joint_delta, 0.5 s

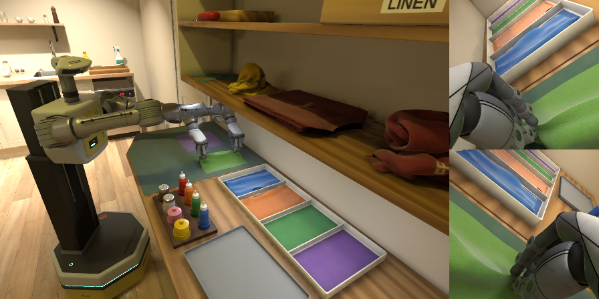R joints 103 15 -94 64 -104 99 -56, 659 43 59, 4 -6 -100, 54 -84 8, 0, tips 18 45 133, 26 59 135, 7 58 134, -11 47 60. L joints 68 30 -34 61 75 -71 -27, 834 134 58, 4 -6 -100, -54 84 -7, 0, tips 18 -47 133, 26 -60 136, 6 -52 133, -11 -47 61. Torso joints 580. Base. Camera 796 -1111 699, -2 89 -46, 100 3 2

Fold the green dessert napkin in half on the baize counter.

R563519449563495529511500t501514495i498492497m499495498r500499500 L467516543605485548570500t501487495i497510496m501502498r500500500 T498
